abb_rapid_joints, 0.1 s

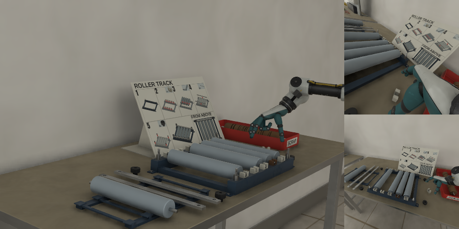R joints 10 55 74 87 -59 -22, 461 -505 71, 3 35 -94, 99 11 7, 96, tips 15 -12 123, 24 106 124, 6 106 126, -10 40 66, -21 39 60. Torso joints 428. Base. Camera 348 1508 532, 24 -95 -19, -97 -25 5
MoveAbsJ [10.4,55.2,74.4,87.2,-59.2,-22.3], vmax, fine, tool0;
g_MoveTo 96.0;
Set_thumb [15.5,-11.7,123.0];
Set_index [23.6,105.8,124.2];
Set_middle [6.0,106.0,125.6];
Set_ring [-10.2,40.4,66.1];
Set_little [-21.4,39.1,59.6];
Set_torso [428.0];
Set_base [0.0,0.0,0.0];

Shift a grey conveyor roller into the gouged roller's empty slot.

MoveAbsJ [11.4,54.9,75.2,86.1,-61.0,-22.8], vmax, fine, tool0;
g_MoveTo 83.1;
Set_thumb [15.5,5.3,124.0];
Set_index [23.6,89.8,125.2];
Set_middle [6.0,94.0,124.6];
Set_ring [-10.2,40.5,66.3];
Set_little [-20.9,39.4,59.1];
